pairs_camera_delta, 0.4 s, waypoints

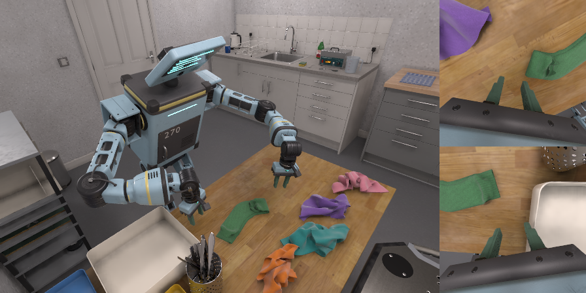R -95 290 982, 9 80 60, -52 55 -65, 47. L 291 185 1152, -10 85 53, -99 -4 -13, 36. Base. Camera 1651, -4 -84 -54

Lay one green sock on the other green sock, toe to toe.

R: position x=+100 y=+61 z=+37 rotation rx=+1.2 ry=-0.2 rz=-0.8 | L: position x=+0 y=+0 z=+0 rotation rx=+0.0 ry=+0.0 rz=-0.1 | base forward=+0 left=+0 turn_left=+0.0
